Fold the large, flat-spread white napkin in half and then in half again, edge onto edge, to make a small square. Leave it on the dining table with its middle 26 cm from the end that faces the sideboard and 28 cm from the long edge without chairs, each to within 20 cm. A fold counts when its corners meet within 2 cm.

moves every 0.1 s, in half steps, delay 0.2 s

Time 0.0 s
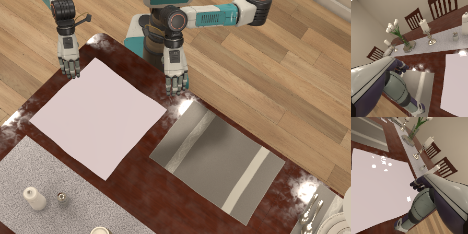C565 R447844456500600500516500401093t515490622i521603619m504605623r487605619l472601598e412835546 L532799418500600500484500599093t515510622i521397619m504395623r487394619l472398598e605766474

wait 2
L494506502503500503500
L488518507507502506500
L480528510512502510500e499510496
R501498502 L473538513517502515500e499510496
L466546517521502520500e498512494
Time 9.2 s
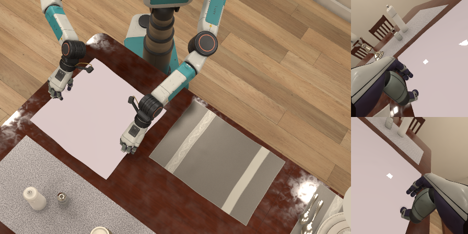C565 R433884443500600500439500420038t515519621i521571623m504573622r488570620l472571608e414839539 L501884390500600500561500579035t514479622i521431623m504428623r488430620l473427608e569824471

Rt500504500i500496500m500496500r500494500 Lt500495500m500505500r500506500l500506500
Rt501504501i500496500m500496501r500494500l501495500 L502504499t500495500i500503500m500505500r500506500l500505500
Rt501505501i500495500r500494500l501494500 Lt500494500i500502500m500505500r500506500l500504500
Rt501506500i500495499m500496500r500494500l500494500 L502504499t500493500i500503500m500505500r500506500l500504500
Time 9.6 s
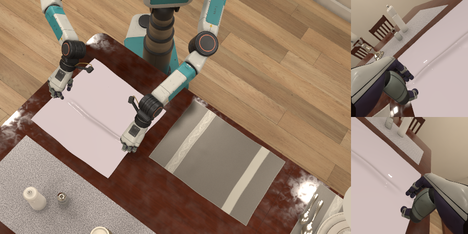C565 R433884443500600500439500420031t514522621i521566623m504569622r488562620l472566608e414839539 L502884391500600500561500579026t515477622i521438623m504434623r488438620l473434608e570824471

Rt500507500i500494499m500494500r500494499l500493499 Lt501493500i500504499m500505500r500506500l500504500
Rt500508499i500496499r500494499l500493499 Lt501493500i500505499m500505500r500506500l500504500
Rt500503500m500495500r500494500 Lt500493500m500505500r500506500l500504500
Rt501502499m500495500l500498500 Lt500493500i499500500m500505500r500505499l500505499
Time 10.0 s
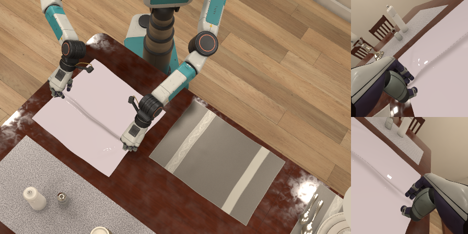C565 R433884443500600500439500420024t515523623i521562623m504563623r488555620l472559608e414839539 L502884391500600500561500579016t515471622i521441622m504440623r488445620l472439608e570824471

Rm500495500r500496500l500499500 Lt500494500i500502500m500505500l500505499
Ri500501501m500495500l500497499 Lt500494500i500504499m500505500
Rm500495500l500496499 Lt500493500m500505500r500501500l500500501
Rm500495500 Lt500492499i500504499m500506500
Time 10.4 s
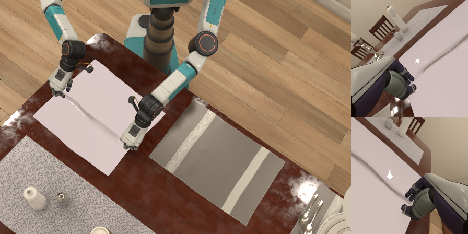C565 R433884443500600500439500420017t515526622i521559622m504557623r487549620l472554607e414839539 L502884391500600500561500579005t515464623i521444621m504446623r488452619l472445607e570824471

Ri500498499m500495500 Lt500497499i500504499l500501500
Ri500496499m500495500 Li500504498m500503498l500504499
Ri500499500 Lt501489496i500501499m500505497l500504499
R501498502i500502501e496492500 L503500501t501484494i500502499m501506497e505492496
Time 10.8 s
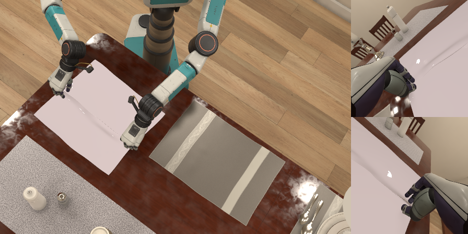C565 R432884443500600500440500420014t515526622i521559622m504550623r488547619l472550606e414839539 L501884390500600500561500579000t515463624i521449620m504449625r488453619l472446607e570823470

R503490501i500501500 L501492502t501483494i500502499
R504478499i500497499 L501480502
R504468499i500498499 L499468503i499504499
R502462499i500502500 L499460503
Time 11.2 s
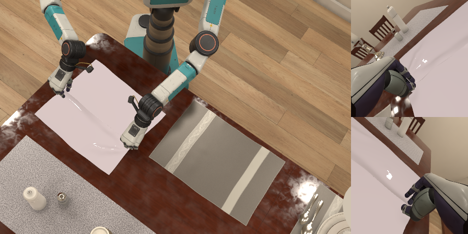C565 R433884443500600500440500420012t515526622i521559622m504547623r488547619l472550606e413838539 L501883390500600500561500579000t516459622i521449620m504450624r488453619l472450606e570822470

R500462500i500503501 L499462503
R500476500i500503501 L501476502
R500492500
Ri500499500m500504500r500504500l500503501 L500500500
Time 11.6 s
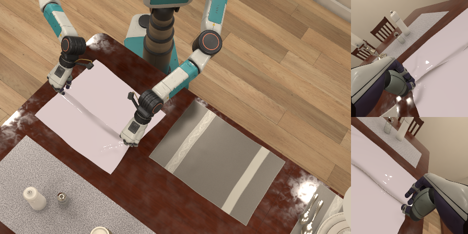C565 R433877443500600500439500420011t515526622i521558621m504547623r488547619l472550606e412836537 L501876391500600500561500579000t515458622i521449620m504449624r488453619l472450606e573819469

Ri500499500
hold
Ri500497499
Ri500496499r500501500
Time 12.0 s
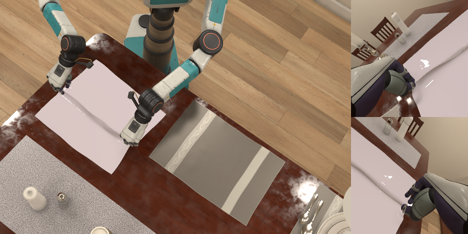C565 R433875442500600500439500420013t515526622i521560622m504550623r488550619l472553607e412836537 L501875391500600500561500579000t515458622i521449620m504449624r488453619l472450606e573819468

hold
Ri500502501
hold
Ri500499500
Ri500496499
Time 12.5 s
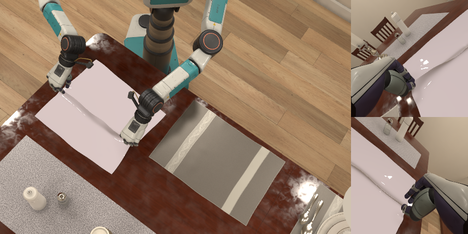C565 R433875442500600500439500420012t515527622i521556621m504551623r488552619l472553607e412836537 L501875391500600500561500579000t515458622i521449620m504450624r488453619l472450606e573819468

Ri500496499
Rt500503500i500499500
Rt500509499i500499500m500499500
Rt500505500i500498499m500501500
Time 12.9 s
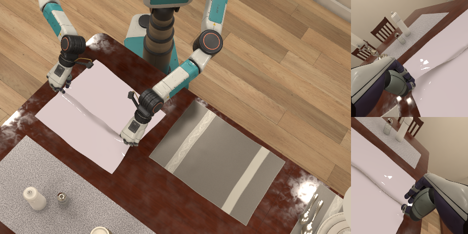C565 R433875442500600500439500420011t515527622i521554621m504551623r488552619l472553607e412836537 L501875391500600500561500579000t515458622i521449620m504450624r488453619l472450606e573819468

Rt500505500m500501500
Rt500506501
Rt500502500i500508502m500509500r500510501l500508501 Lt501490496i500504499m500505498r500499500
Rt500497500i500511503m500512500r500509500l500511501 Lt500500499i500494502m499495500r499492501l498491502
